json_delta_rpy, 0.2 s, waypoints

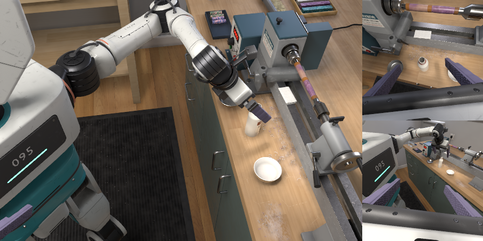R 322 -65 320, -17 88 -44, 98 14 -10, 128. L 394 528 170, 25 53 -81, 90 -43 0, 128. Camera 633 -124 925, -37 50 -78, 81 59 0

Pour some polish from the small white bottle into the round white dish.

{"right": {"position": {"x": -0.1, "y": -0.1, "z": 0.1}}, "left": {"position": {"x": 0.4, "y": 1.2, "z": -1.0}, "rotation": {"roll": 0.0, "pitch": 0.0, "yaw": 0.1}}}
